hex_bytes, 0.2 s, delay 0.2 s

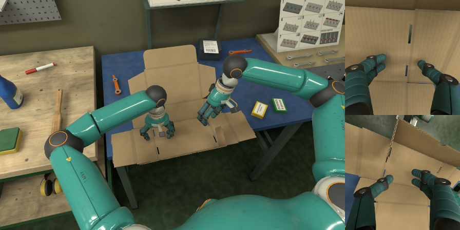R 154 637 502, -18 98 -5, -78 -17 -61, 39, tips 0 -29 146, 12 27 147, -12 28 147. L -40 740 485, 0 100 1, -97 1 -24, 68, tips 0 42 145, 12 -42 146, -12 -46 146. Base. Camera 1608, 2 78 63, 100 -3 0

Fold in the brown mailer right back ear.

7E85AB7F77847B955EB01800800800800800800800800800800800800800800800704800800800800800800800800800800800800
